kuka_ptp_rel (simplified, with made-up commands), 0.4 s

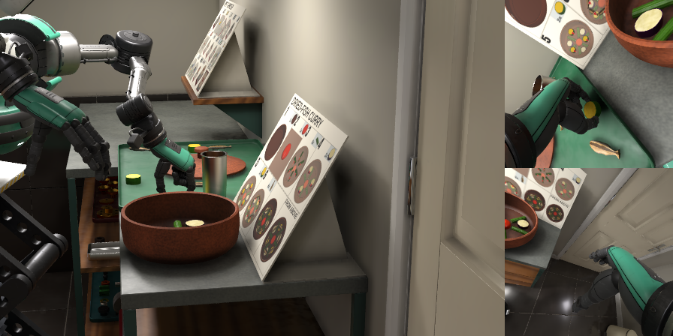R joints 73 128 -51 136 103 -55 17, 340 -400 247, 1 0 -100, 100 0 1, 96, tips 15 -12 123, 21 106 124, 4 106 125, -13 107 122, -28 104 102. L joints 96 53 -108 132 45 -86 86, 400 162 30, -14 20 -97, -99 -8 12, 19, tips 15 -23 124, 15 -71 125, 6 -43 71, -10 -40 63, -21 -39 57. Torso joints 238. Base. Camera 736 -1566 582, -9 96 -27, 100 9 0

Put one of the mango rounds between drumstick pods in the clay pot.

R: PTP_REL {A1 -0.05, A2 -0.06, A3 -0.05, A4 -0.09, A5 -0.02, A6 0.03, A7 -0.05}
L: PTP_REL {A1 3.69, A2 -2.85, A3 5.29, A4 0.54, A5 7.66, A6 -1.78, A7 -6.15}
L: GRIP(4.4)
L: SET_index({index_x 0.0, index_y 1.7, index_z 0.7})
L: SET_middle({middle_x 0.1, middle_y 0.0, middle_z -4.0})
L: SET_ring({ring_x 0.1, ring_y 0.1, ring_z -2.8})
L: SET_little({little_x -0.4, little_y -0.6, little_z -3.1})
